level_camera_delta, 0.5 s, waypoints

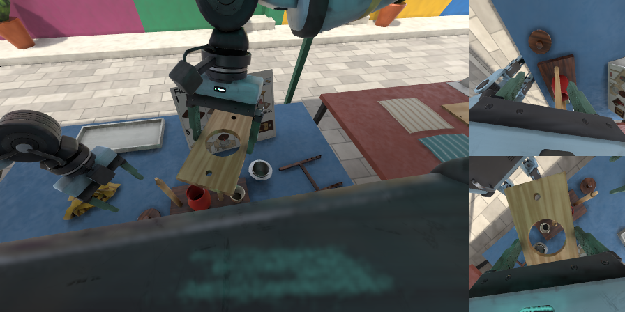R -23 242 204, -8 97 -25, -96 0 29, 103. L -288 397 157, 25 96 -9, 35 -1 93, 85. Base. Camera 598, 0 83 56, 100 0 0

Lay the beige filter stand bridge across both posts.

R444531488500562499485 L500500500 B500500500
